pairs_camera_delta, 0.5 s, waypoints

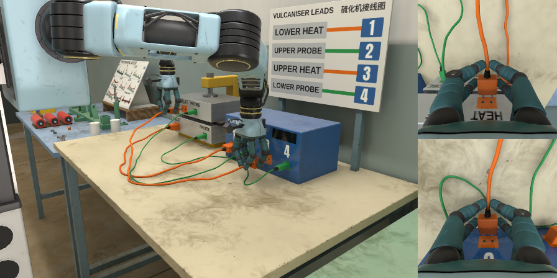R 114 68 961, 0 96 26, -59 -21 78, 3, tips 19 -8 132, 19 11 132, -19 23 131, -19 -22 131. L -158 -113 1296, -2 97 25, -59 -21 78, 2, tips 19 9 132, 19 -9 132, -19 -23 131, -19 23 131. Base. Camera 375, -1 -96 -27

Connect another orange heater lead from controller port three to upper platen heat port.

R: position x=+2 y=-2 z=+3 rotation rx=-0.6 ry=-0.6 rz=+0.3 grip=-3 thumb thumb_x=+0 thumb_y=+26 thumb_z=-16 index index_x=+0 index_y=-36 index_z=-24 middle middle_x=+0 middle_y=-34 middle_z=-17 ring ring_x=+0 ring_y=+33 ring_z=-16 | L: position x=+5 y=-1 z=+2 rotation rx=+0.0 ry=+0.4 rz=+0.8 grip=-2 thumb thumb_x=+0 thumb_y=-27 thumb_z=-16 index index_x=+0 index_y=+35 index_z=-24 middle middle_x=+0 middle_y=+36 middle_z=-18 ring ring_x=+0 ring_y=-35 ring_z=-17 | base forward=+0 left=+0 turn_left=+0.0
